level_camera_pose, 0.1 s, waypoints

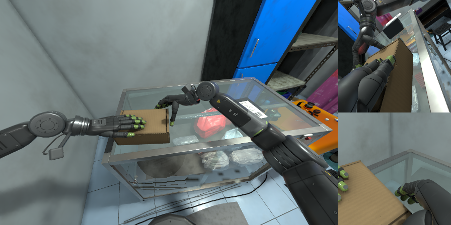R -34 372 370, -51 80 -32, -61 -7 79, 96, tips 15 -13 123, 21 105 124, 4 106 126, -13 107 122, -28 104 102. L -195 391 258, 26 96 11, -88 28 -37, 29, tips 55 -104 75, 27 -143 98, 4 -153 102, -18 -145 98, -40 -123 85. Base. Head 8 32. Camera 426, -2 69 72, 100 3 0
R491593342449580468439493579096t500500500i500500500m500500500r500500500l500500500 L451598314526596511412528463029t500500500i500500500m500500500r500500500l500500500 B500500500 E500500

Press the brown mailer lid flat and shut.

R494591343450581468439494579096i500499500m500501500 L451597314526596511412528463028i500499499m501503503 B500501500 E501499
